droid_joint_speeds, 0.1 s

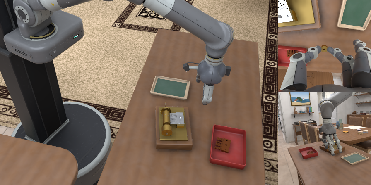R joints -3 57 18 63 -37 73 -111, 762 155 87, 0 1 -100, -37 93 1, 17, tips 0 -23 176, 30 98 176, 0 18 178, -30 95 176. Torso joints 730. Camera 977 -684 898, -38 61 -69, 85 53 0

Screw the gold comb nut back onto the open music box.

[0.16, -0.22, 0.04, 0.26, 0.03, -0.07, -0.13, 0.98, 0.000, 0.000, 0.000, 0.000, 0.000, 0.000, 0.000, 0.000, 0.000, 0.000, 0.000, 0.000, 0.000]
